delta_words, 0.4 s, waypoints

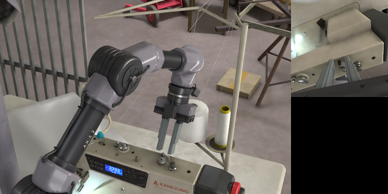R 57 936 1055, -22 89 -39, 87 0 -49, 26. Camera 1182, 0 58 81, 100 0 0

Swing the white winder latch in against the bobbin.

R right 4 up 51 away 7 tipnear 4 tipleft 2 open 32
